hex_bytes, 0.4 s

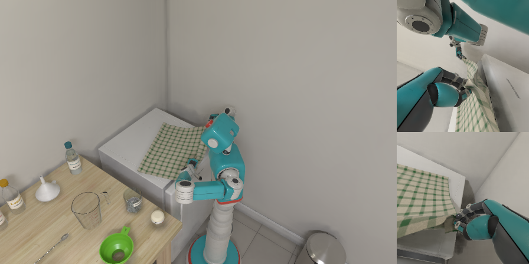R 141 1207 1465, -40 88 -25, -62 -5 79, 0, tips 11 28 80, 14 38 82, 3 39 82, -8 35 81, -18 36 72. L 44 1207 1100, 1 86 51, -37 48 -80, 0, tips 9 -29 80, 13 -38 83, 3 -34 82, -9 -32 80, -18 -33 72. Camera 1322, 4 66 75, 100 -5 0

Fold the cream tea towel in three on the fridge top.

800800800800800800FFF800800800800800800800800800800800800800800800800800800800800800FFA800800800800800800800800800800800800800800800
